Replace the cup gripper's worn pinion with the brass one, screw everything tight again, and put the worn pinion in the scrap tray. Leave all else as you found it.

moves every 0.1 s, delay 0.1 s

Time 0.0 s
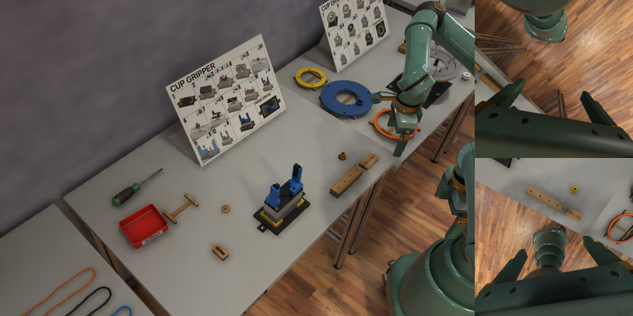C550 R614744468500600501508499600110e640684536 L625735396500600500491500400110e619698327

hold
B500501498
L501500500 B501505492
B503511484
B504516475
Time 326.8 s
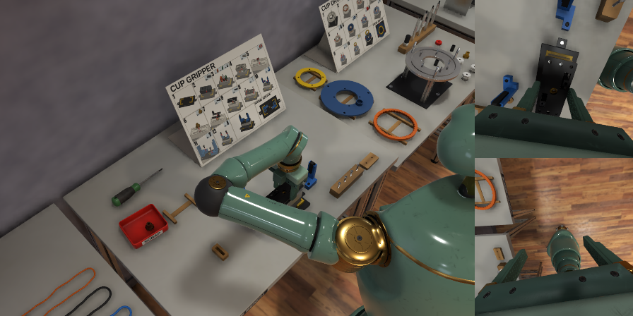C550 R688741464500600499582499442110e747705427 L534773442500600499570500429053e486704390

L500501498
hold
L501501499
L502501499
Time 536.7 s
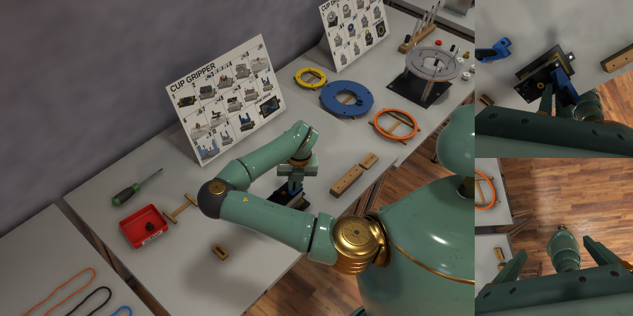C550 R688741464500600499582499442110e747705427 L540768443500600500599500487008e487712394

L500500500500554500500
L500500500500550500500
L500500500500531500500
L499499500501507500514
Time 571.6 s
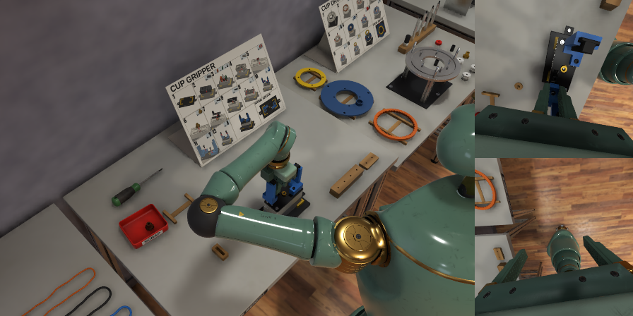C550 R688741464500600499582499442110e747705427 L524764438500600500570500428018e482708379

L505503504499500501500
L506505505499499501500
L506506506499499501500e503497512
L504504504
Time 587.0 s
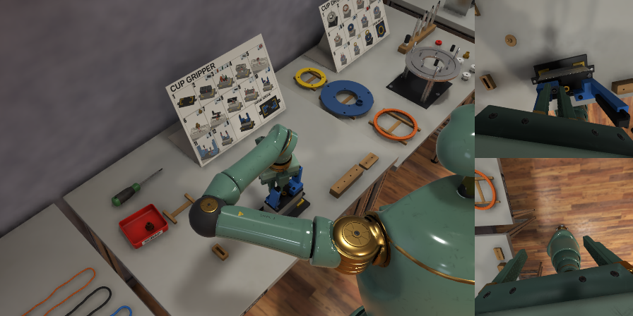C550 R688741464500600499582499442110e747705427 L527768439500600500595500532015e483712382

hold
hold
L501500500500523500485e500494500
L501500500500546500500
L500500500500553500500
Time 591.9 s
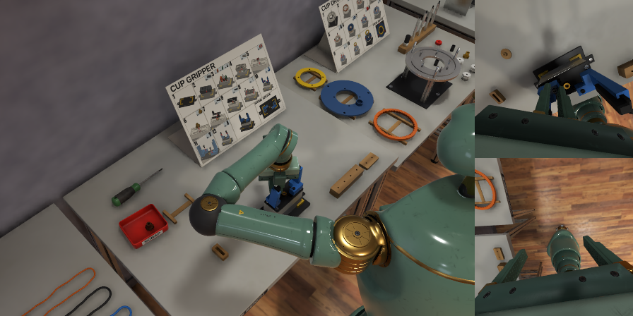C550 R688741464500600499582499442110e747705427 L527768440500600500599500515015e483711382

hold
L500500499500498500500
hold
hold
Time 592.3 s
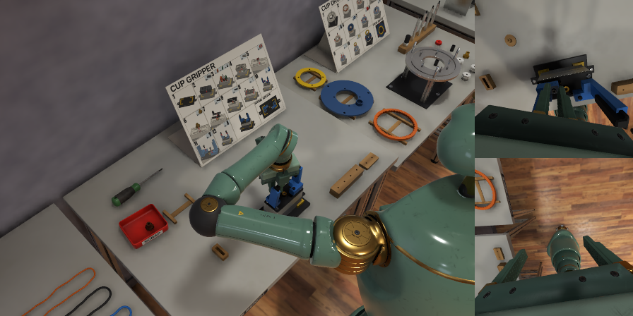C550 R688741464500600499582499442110e747705427 L527768440500600500594500533015e483712382

hold
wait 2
L500501499
hold
hold
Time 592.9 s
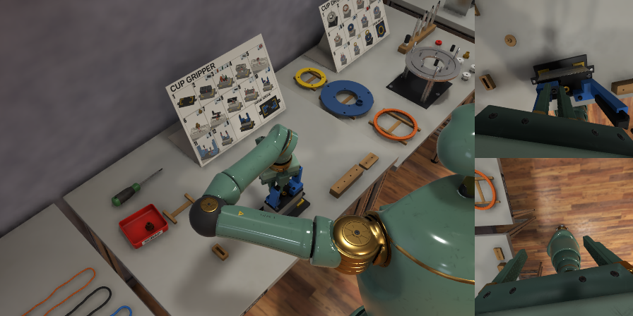C550 R688741464500600499582499442110e747705427 L527769440500600500595500533015e483712382

L500500499500523500485e500494500
L500500499500547500500
L500500500500554500500
L500500500500553500500
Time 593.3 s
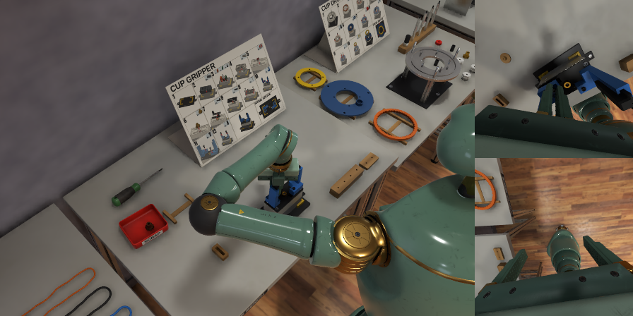C550 R688741464500600499582499442110e747705427 L527769439500600500599500487008e483710382

L500500499500553500500
L500499499500550500500
L500499500500530500500
L500499500500507500514
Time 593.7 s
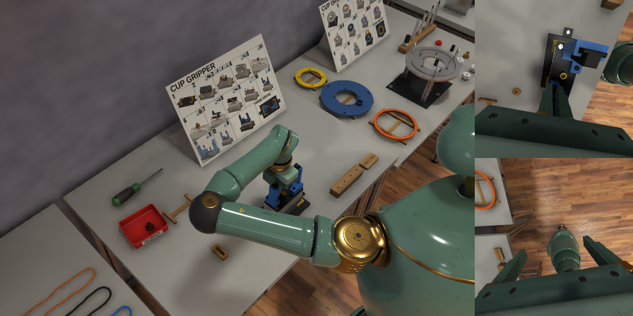C550 R688741464501600499582499442110e747705427 L526769439500600500564500423008e483709382

L500498500500479500507
L500498499501457500500
L500500499500448500500e499502498
L500501500500445500500
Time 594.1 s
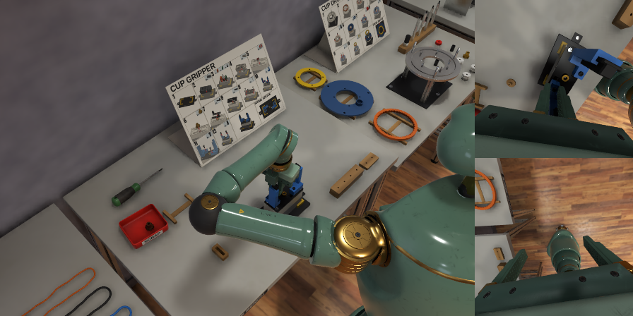C550 R688741464500600499582499442110e747705427 L527768439500600500589501455015e483709382

L500501500500446500500
L501501500500450500500
L500500500500469500500
L500500499500493500485
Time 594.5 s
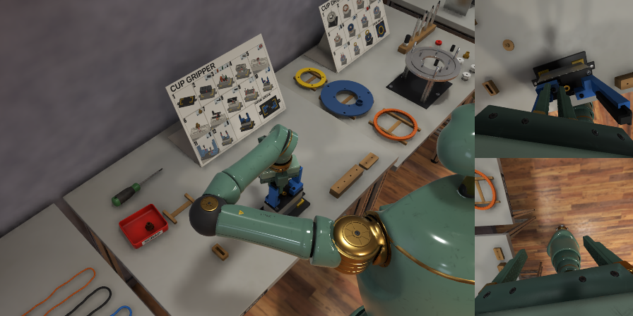C550 R688741464500600499582499442110e747705427 L527769440500600500596500528015e483711382

L500500500500521500500
L500500500500544500500
L500500500500553500500
L500500499500554500500e501492501
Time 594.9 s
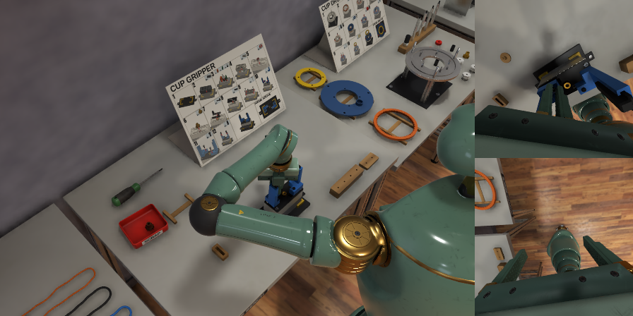C550 R688741464500600499582499442110e747705427 L527769439500600500599500488008e483711382

L500500499500554500500
L500500499500550500500
L500499500500530500500
L500499499500507500514
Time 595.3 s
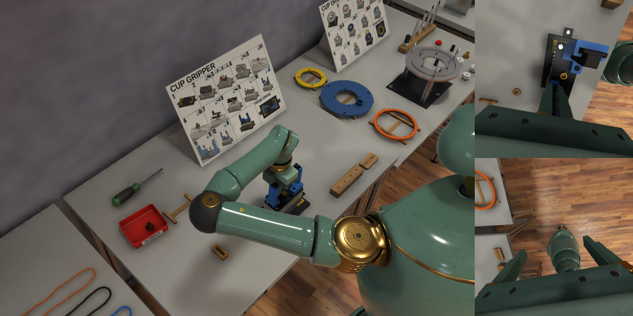C550 R688741464500600499582499442110e747704427 L526769439499600500564501423008e483708382

L501498499500479500507
L501499499500456500500
L500500500500447500500
L499500500500446500500
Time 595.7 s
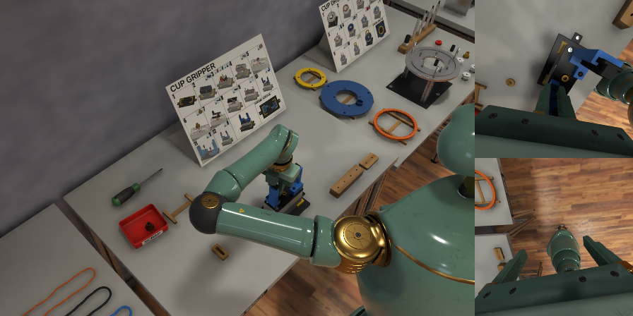C550 R688741464500600499582499442110e747704427 L527769439499600500589500455015e483709382

L500500500500446500500
L500501500501450500500e499502498
L500500499501469500500
L500500499500494500485
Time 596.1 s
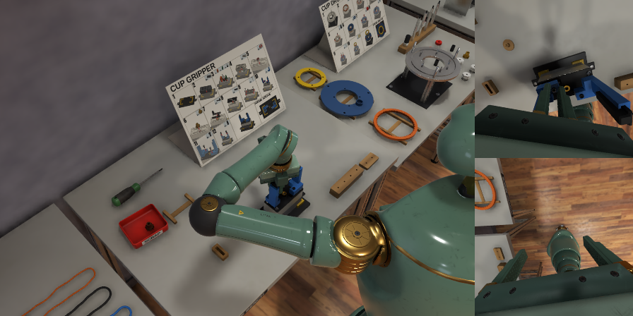C550 R688741464500600499582499442110e747705427 L527769439500600500596500529015e483711382

L500500500500522500500
L499500500500544500500
L500500500500552500500
L500500500500554500500
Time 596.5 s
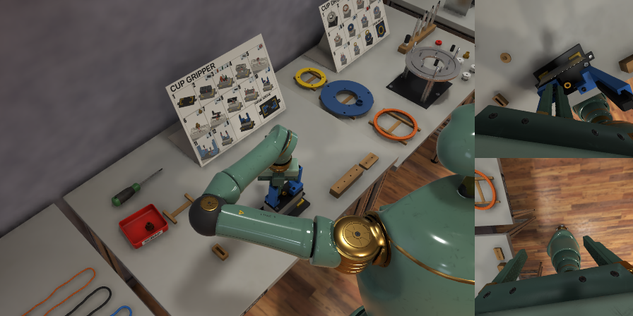C550 R688741464500600499582499442110e747705427 L527769439500600500599500488008e483710382

L500500500500554500500
L500499499500551500500
L501499499500531500500
L501498500500507500515
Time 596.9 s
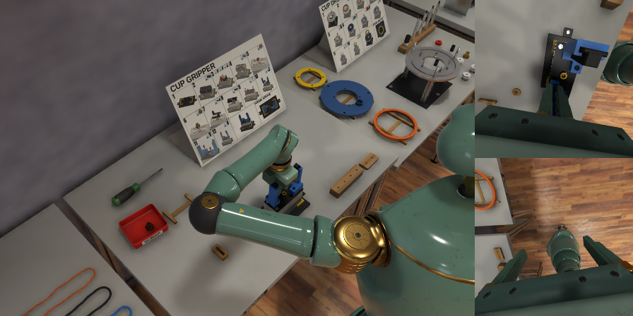C550 R688741464501600499582499442110e747705427 L526769439500600500564500423008e483709382

L501498500500479500507e501498502
L501499500500456500500
L500500500500447500500
L499501500500446500500
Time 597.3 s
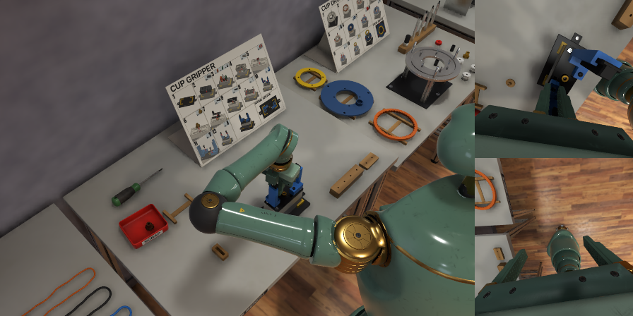C550 R688741464500600499582499442110e747705427 L527768439500600500589500455015e483709382

L500501499500446500500
L500500499500450500500
L500500500500469500500
L500500500500490500500
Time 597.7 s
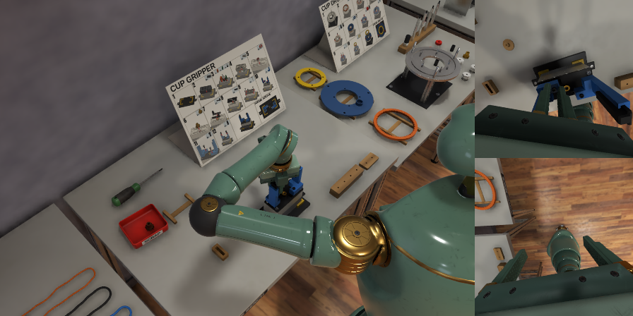C550 R688741464500600499582499442110e747705427 L527769440500600500596500529015e483711382

hold
hold
L500500499500524500485
L500500499500547500500e500493500
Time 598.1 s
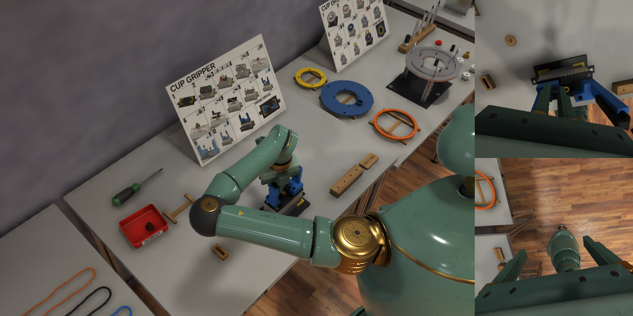C550 R688741464500600499582499442110e747705427 L527769440500600500596500527014e483712382

L500500500500553500500
L500500500500553500500
L500500500500553500500
L501499500500551500500
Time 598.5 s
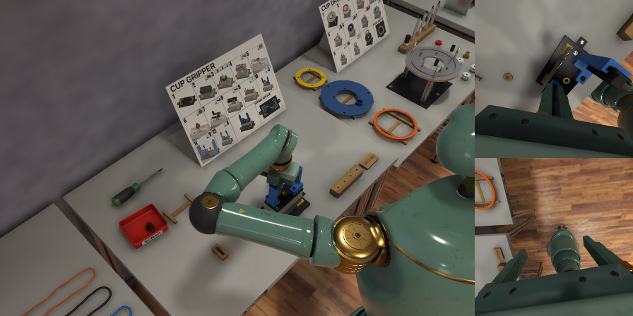C550 R688741464500600499582499442110e747705427 L527769439500600500586500449008e483709382

L501499500500531500500
L500499500500507500514
L500498499500478500507
L500498499500456500500
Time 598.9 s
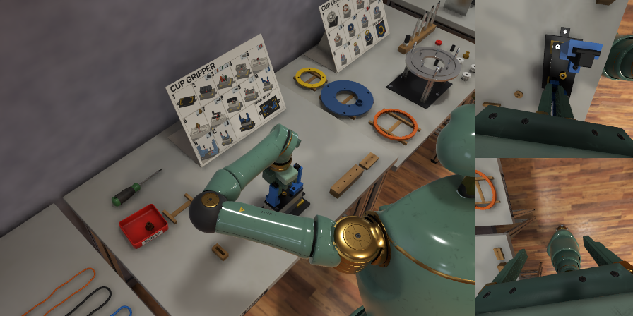C550 R688741464500600499582499442110e747705427 L526769440500600500566500425020e483708383

L500500500500448500500e500501500
L500501500500446500500
L500500499500446500500
L500500499500450500500
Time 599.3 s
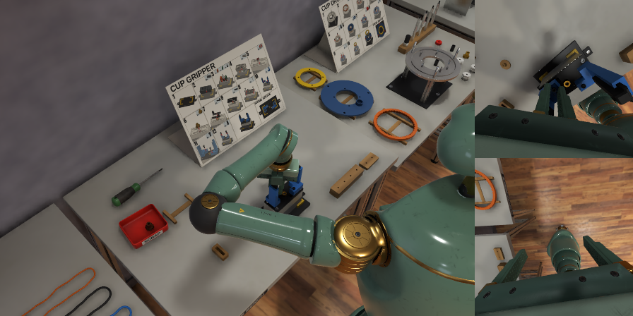C550 R688741464500600499582499442110e747704427 L527769440500600499600500495015e483709383

L500500500501469500500
L500500499500494500485
L500500499500522500500
L500500500500544500500
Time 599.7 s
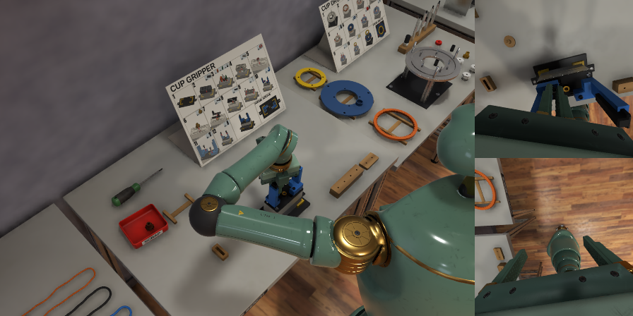C550 R688741464500600499582499442110e747704427 L527769439500600500597500525008e483711382

L500500500500552500500
L500500500500554500500
L500500500500554500500
L500500499500550500500e501493501
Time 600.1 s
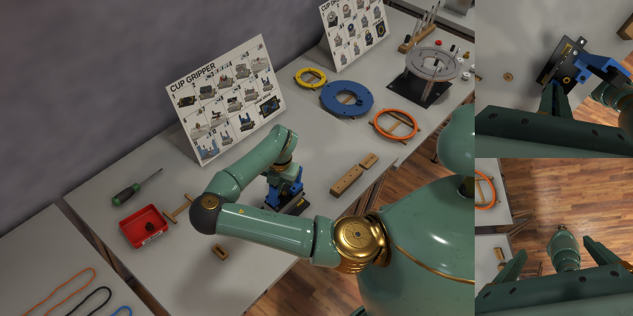C550 R688741464500600499582499442110e747704427 L527769439500600500586500449008e483710382

L500499499500531500500
L500499499500506500515
L500499499500478500507
L501499500500456500500
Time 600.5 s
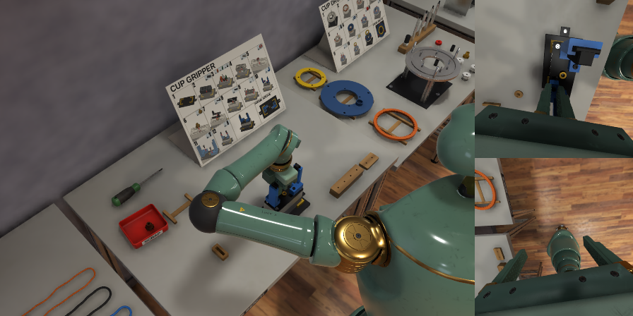C550 R688741464501600499582499442110e747705427 L526769439499600500566500425022e483708382

L500500500500447500500
L500500499500446500500
L500500499500447500500
L500501500500450500500e499502499
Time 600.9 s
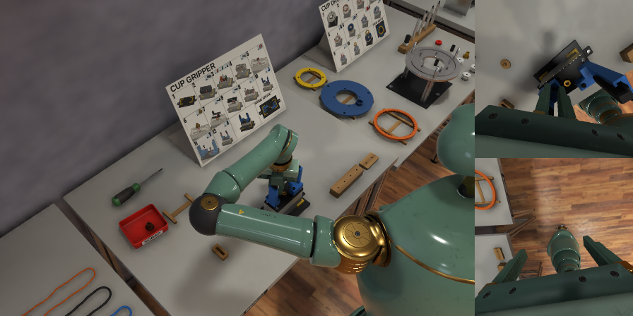C550 R688741464500600499582499442110e747705427 L527769439500600500600500495015e483710382

L500501500500469500500
L500500500500494500485
L500500500500522500500
L500500499501544500500
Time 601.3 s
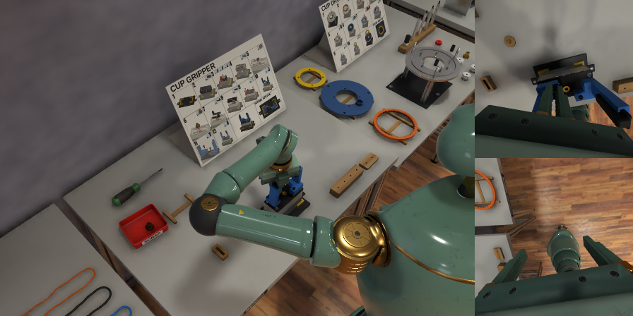C550 R688741464500600499582499442110e747705427 L527769439500600500597500526008e483711382

L500500499501553500500
L500500500500554500500
L500500500499554500500
L501500500500551500500
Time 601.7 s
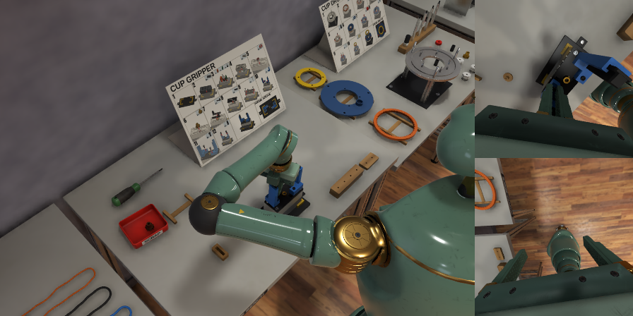C550 R688741464500600499582499442110e747705427 L526769439500600500586500449008e483710382

L501499499500531500500
L500498499500506500514
L500498500500478500507e500498500
L500499500500457500500
